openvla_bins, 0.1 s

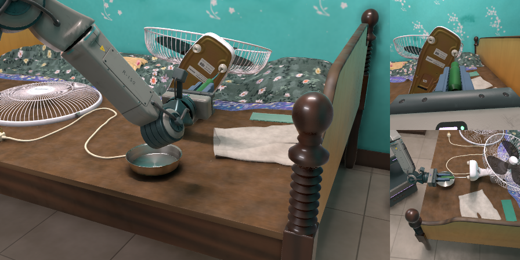R 23 -103 1011, 40 -45 80, 92 14 -37, 20. Camera 1007, -2 -92 -39

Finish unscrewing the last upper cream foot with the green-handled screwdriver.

128 128 128 128 128 128 0
